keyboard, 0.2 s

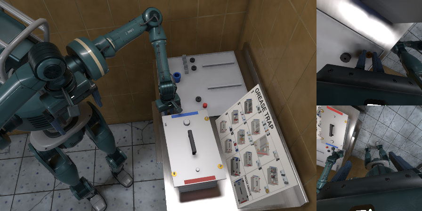R -251 582 372, 0 100 0, -72 0 -69, 110. L -28 1114 706, 0 100 0, -92 0 -38, 19. Base. Camera 1144, -6 83 56, 100 7 0

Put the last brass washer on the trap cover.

L> r20 x19
